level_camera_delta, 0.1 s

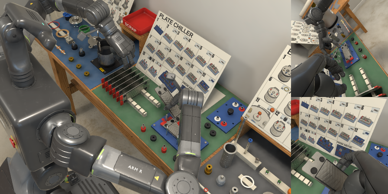R 105 951 818, -50 83 24, 62 15 77, 55, tips 16 10 124, 24 80 125, 7 80 126, -10 42 56, -22 41 51. L -84 854 938, 12 98 13, -72 0 69, 14, tips 15 -32 124, 24 -61 125, 6 -61 125, -9 -40 66, -21 -39 59. Base. Camera 1103, 0 75 67, 100 0 0

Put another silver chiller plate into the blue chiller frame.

R509512487491503482485t501511499i499494499m500493499r500500500l501499501 L493538500499504501499t500500500i500500500m500500500r500500499l500500500 B500500500
